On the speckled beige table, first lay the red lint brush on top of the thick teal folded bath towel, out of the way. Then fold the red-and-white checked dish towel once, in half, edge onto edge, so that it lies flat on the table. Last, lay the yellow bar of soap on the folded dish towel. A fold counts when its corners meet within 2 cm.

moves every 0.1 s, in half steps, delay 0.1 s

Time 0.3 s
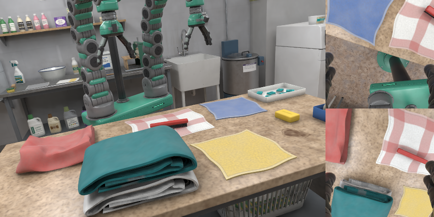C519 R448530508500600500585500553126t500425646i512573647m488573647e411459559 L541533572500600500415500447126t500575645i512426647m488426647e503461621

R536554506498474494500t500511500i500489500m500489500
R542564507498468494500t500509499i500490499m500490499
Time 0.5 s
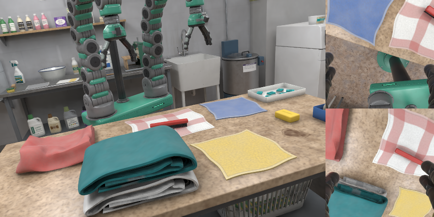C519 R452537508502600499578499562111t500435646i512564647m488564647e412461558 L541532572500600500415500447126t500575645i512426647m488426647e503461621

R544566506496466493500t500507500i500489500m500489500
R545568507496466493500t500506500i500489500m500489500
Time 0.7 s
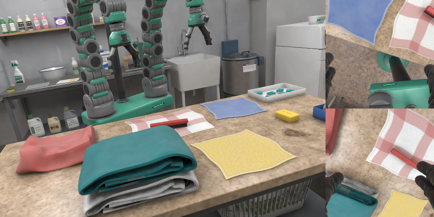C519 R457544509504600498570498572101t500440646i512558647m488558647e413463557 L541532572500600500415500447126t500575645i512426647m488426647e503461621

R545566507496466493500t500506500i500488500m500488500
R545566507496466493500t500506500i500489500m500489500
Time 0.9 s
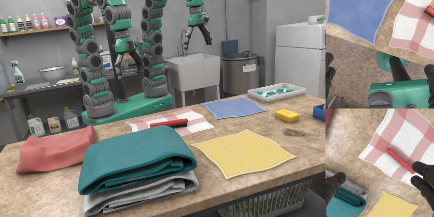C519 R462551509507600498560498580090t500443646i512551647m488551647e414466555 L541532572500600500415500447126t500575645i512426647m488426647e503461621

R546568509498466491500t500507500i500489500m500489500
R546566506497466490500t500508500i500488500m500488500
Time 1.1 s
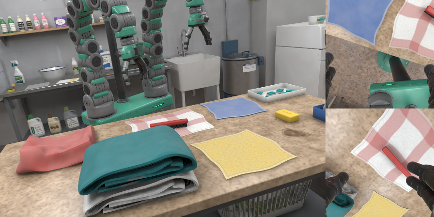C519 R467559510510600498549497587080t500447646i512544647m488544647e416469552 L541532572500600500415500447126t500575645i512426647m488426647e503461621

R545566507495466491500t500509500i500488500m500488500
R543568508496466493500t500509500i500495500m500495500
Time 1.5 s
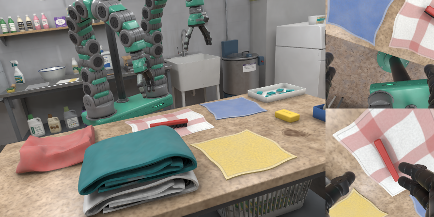C519 R477574512515599499525497597060t500458646i512535647m488535647e420476545 L541532572500600500415500447126t500575645i512426647m488426647e503461621

R545566507496466493500t500500499i500498500m500498500
R543568508496468493500t500506499i500493499m500493499
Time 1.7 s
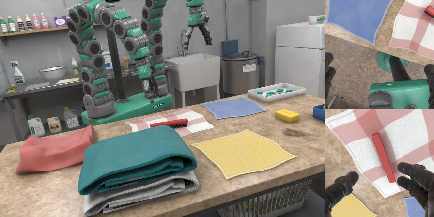C519 R482581513517598500512498599054t500462646i512533647m488533647e423480541 L541532572500600500415500447126t500575645i512426647m488426647e503461621

R544564506495468491500t500503500i500499500m500499500
R541558505498470491500t500505500
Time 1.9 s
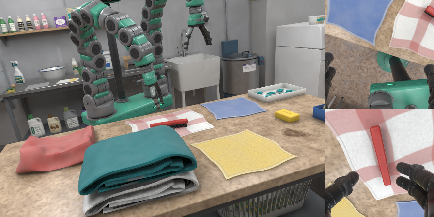C519 R487588513520598501500499600049t500464645i512530646m488530646e427484538 L541532572500600500415500447126t500575645i512426647m488426647e503461621

R528540503498478494500t500503500i500499500m500499500
R511518504i500501500m500501500
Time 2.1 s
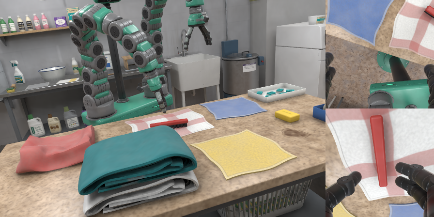C519 R490592514521598502492499600049t500465645i512531647m488531647e428487536 L541532572500600500415500447126t500575645i512426647m488426647e503461621

Ri500501500m500501500
hold
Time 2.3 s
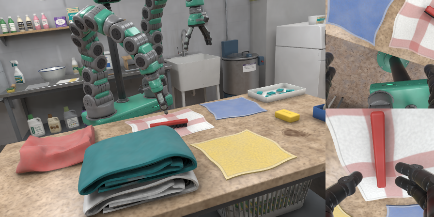C519 R490593514522598502490500600048t500466645i512531647m488531647e429488535 L541532572500600500415500447126t500575645i512426647m488426647e503461621

hold
R518500500500500497500
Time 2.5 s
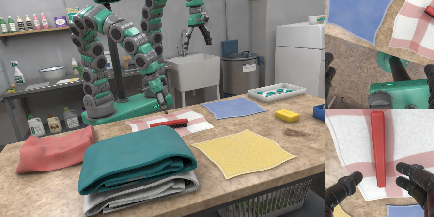C519 R490593514522597502490500600048t500466645i512531647m488531647e429488535 L541532572500600500415500447126t500575645i512426647m488426647e503461621

R545502504501500494500
R558518507501500492500
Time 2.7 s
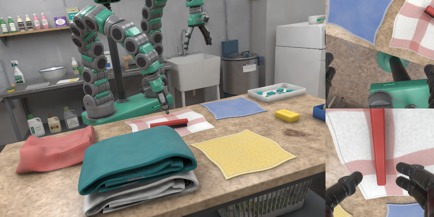C519 R495593514524597502490500600048t500466645i512531647m488531647e432489534 L541532572500600500415500447126t500575645i512426647m488426647e503461621

R556542505e549526491
R541558503499500496500e548532489
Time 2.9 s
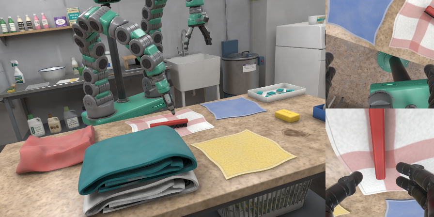C519 R500596515526597503490500600048t500466645i512531647m488532647e434490534 L541532572500600500415500447126t500575645i512426647m488426647e503461621

R524562504e535536486
R511558501e524532485
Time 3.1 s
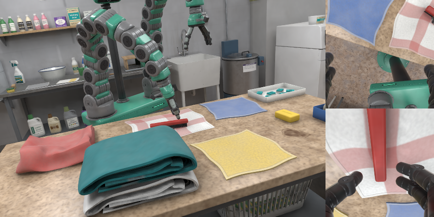C519 R504603515527596503490500600048t500466645i512532647m488532647e440494532 L541532572500600500415500447126t500575645i512426647m488426647e503461621

R506546501e520526489
R506528501e511516494
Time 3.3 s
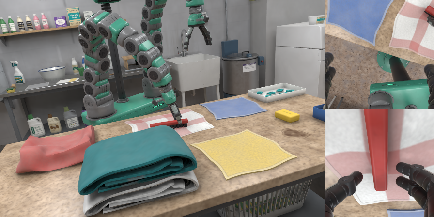C519 R505610515527596503490500600048t500466645i512532647m488532647e444499530 L541532572500600500415500447126t500575645i512426647m488426647e503461621

Re503506497
R498502501
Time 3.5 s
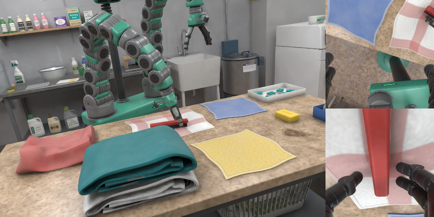C519 R506611515527596502490500600048t500466645i512532647m488532647e445500530 L541532572500600500415500447126t500575645i512426647m488426647e503461621

hold
hold
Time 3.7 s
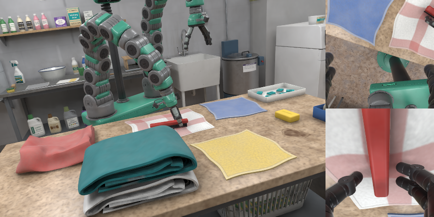C519 R505611515527596502490500600048t500466645i512532647m488532647e444500530 L541532572500600500415500447126t500575645i512426647m488426647e503461621

R498480501
R496450501
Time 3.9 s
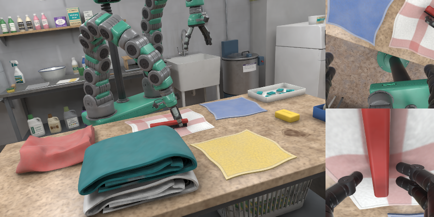C519 R505610516527596502490500600048t500466645i512532647m488532647e444499530 L541532572500600500415500447126t500575645i512426647m488426647e503461621

R483428498
R465420495500500503500
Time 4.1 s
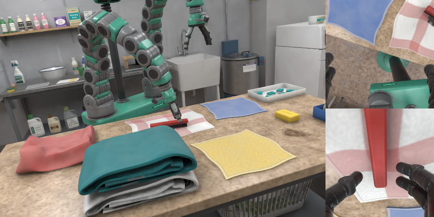C519 R504604516527596502490501600048t500466645i512532647m488532647e442497531 L541532572500600500415500447126t500575645i512426647m488426647e503461621

R445452493501500507500
R438500491501498507500
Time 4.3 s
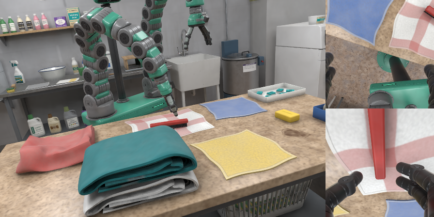C519 R498596515526597502490501600048t500466645i512532647m488532647e434490534 L541532572500600500415500447126t500575645i512426647m488426647e503461621

R452542493501498507500
R483566498e523528487
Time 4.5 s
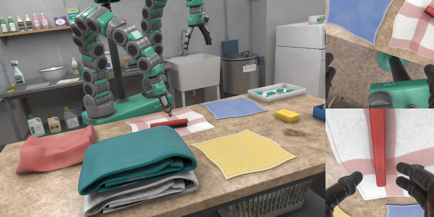C519 R492600514523597502489500599048t500466645i512532647m488532647e431492533 L541532572500600500415500447126t500575645i512426647m488426647e503461621

R503566500
R507550499
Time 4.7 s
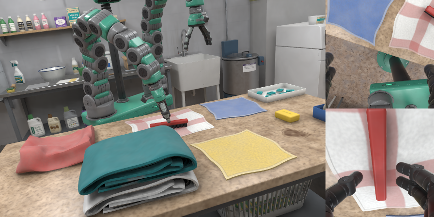C519 R492608514523597503489500599048t500466645i512532647m488532647e435495531 L541532572500600500415500447126t500575645i512426647m488426647e503461621

R504530499
hold
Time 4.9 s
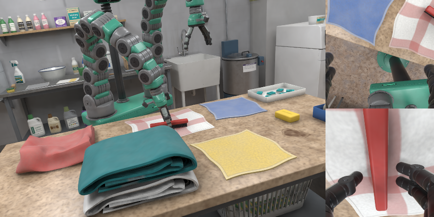C519 R493611514523597503489500599048t500466645i512532647m488532647e437497530 L541532572500600500415500447126t500575645i512426647m488426647e503461621

R500502500
hold
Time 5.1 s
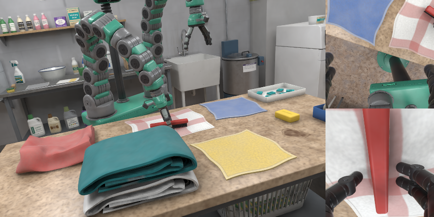C519 R493611514523597502489500599048t500466645i512531647m488532647e437497530 L541532572500600500415500447126t500575645i512426647m488426647e503461621

Ri500499500m500499500
Rt500505500i500495500m500495500
hold
Ri500495500m500495500
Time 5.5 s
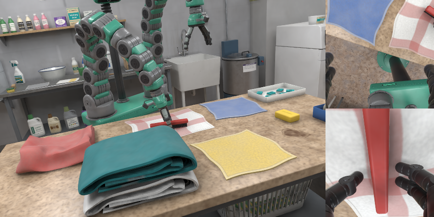C519 R493611514523597502489500599042t500470645i512528647m488528647e437497530 L541532572500600500415500447126t500575645i512426647m488426647e503461621

Rt500505500i500495500m500495500
Rt500505500i500495500m500495500
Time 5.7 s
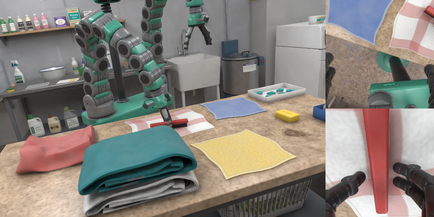C519 R493611514523597502489500599037t500472645i512526647m488526647e437497530 L541532572500600500415500447126t500575645i512426647m488426647e503461621

Ri500495500m500495500
Rt500505500i500495500m500495500
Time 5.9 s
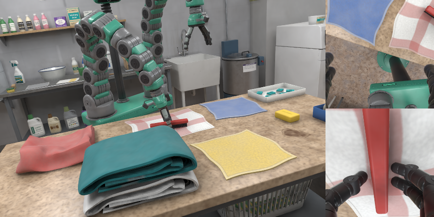C519 R493611514523597502489500599032t500474645i512523647m488523647e437497530 L541532572500600500415500447126t500575645i512426647m488426647e503461621

Rt500505500i500495500m500495500
Ri500495500m500495500
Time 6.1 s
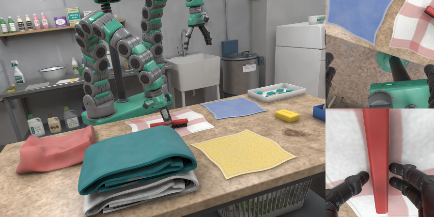C519 R493611514523597502489500599027t500477645i512521647m488521647e437497530 L541532572500600500415500447126t500575645i512426647m488426647e503461621

Rt500504500i500495500m500495500
Rt500502500i500495500m500495500
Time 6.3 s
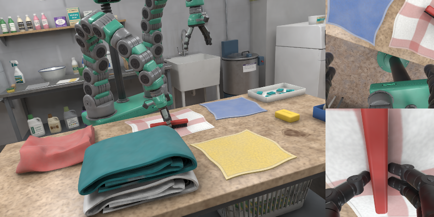C519 R493611514523597502489500599021t500479646i512517647m488517647e437497530 L541532572500600500415500447126t500575645i512426647m488426647e503461621

Rt500504499i500497499m500497499
Rt500510496i500493497m500493497
Rt500516493i500489495m500489495
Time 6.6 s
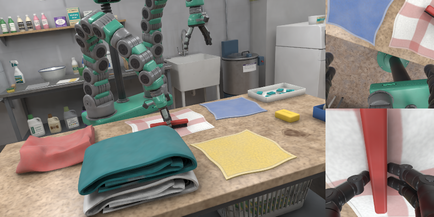C519 R493611514523597502489500599020t500480645i512517647m488517647e437497530 L541532572500600500415500447126t500575645i512426647m488426647e503461621

Rt500516493
Rt500516494i500488496m500488496
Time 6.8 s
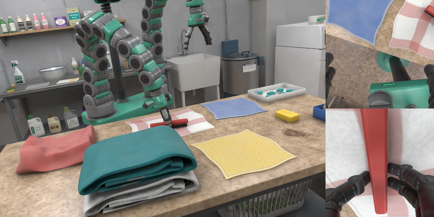C519 R493611514523597502489500599019t500481645i512517646m488517646e437497530 L541532572500600500415500447126t500575645i512426647m488426647e503461621

hold
hold
R500470500
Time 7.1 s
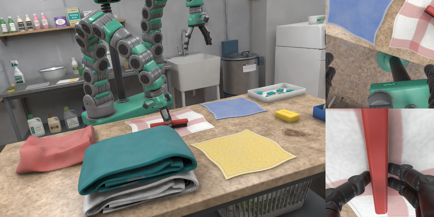C519 R493611514523597502489500599019t500481645i512517647m488517647e437497530 L541532572500600500415500447126t500575645i512426647m488426647e503461621

R498438494500502500500
R495418475500508500500
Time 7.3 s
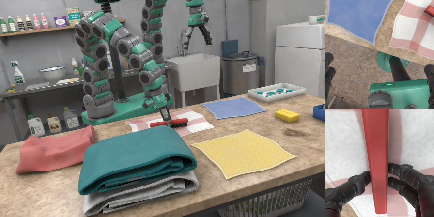C519 R493607514523597502489500599019t500481645i512517647m488517647e435494532 L541532572500600500415500447126t500575645i512426647m488426647e503461621

R488412458500516500500
R482418440500524500500
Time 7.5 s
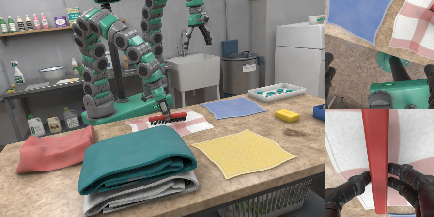C519 R492600512523597502492500600019t500481645i512517647m488517647e433492532 L541532572500600500415500447126t500575645i512426647m488426647e503461621

R479428427500528500500
R476434421500530500500
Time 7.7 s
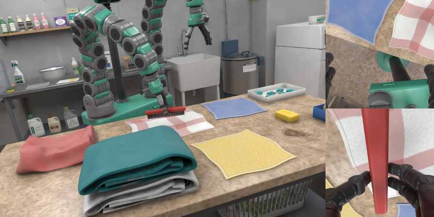C519 R490591506523597500500500600019t500481645i512517647m488517647e429487533 L541532572500600500415500447126t500575645i512426647m488426647e503461621

R477436418500530500500
R474440415500532503500
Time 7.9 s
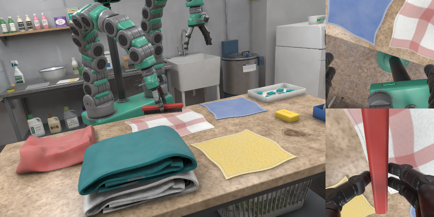C519 R487582495523597497514500599019t500481645i512517647m488517647e425484530 L541532572500600500415500447126t500575645i512426647m488426647e503461621

R473448411498532501500
R473460408498532501500
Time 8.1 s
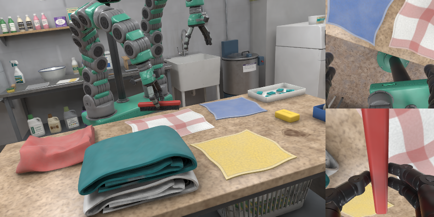C519 R485577488522597495523500597019t500481645i512517647m488517647e425483529 L541532572500600500415500447126t500575645i512426647m488426647e503461621

R473470401498534501500
R470484400500532500500
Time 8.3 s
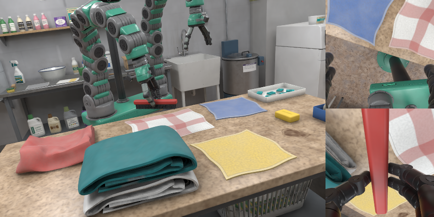C519 R481571475521598492537500593019t500481645i512517647m488517647e426483523 L541532572500600500415500447126t500575645i512426647m488426647e503461621

R470490398497532500500
R469498396497532500500
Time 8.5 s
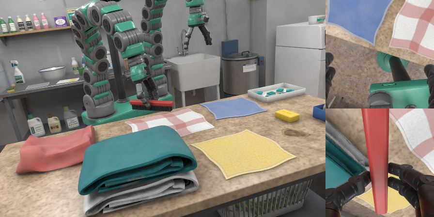C519 R478569464520597490548499588019t500481645i512517647m488517647e426485518 L541532572500600500415500447126t500575645i512426647m488426647e503461621

R470504398498530501500
R469502396497532500500
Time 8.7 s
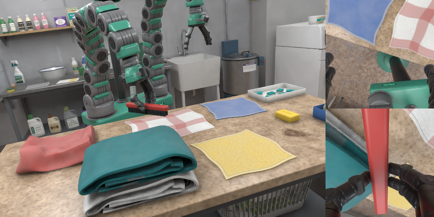C519 R474569453519598488558499582019t500481645i512517647m488517647e428488512 L541532572500600500415500447126t500575645i512426647m488426647e503461621

R469504396497532500500
R469502396498532501500
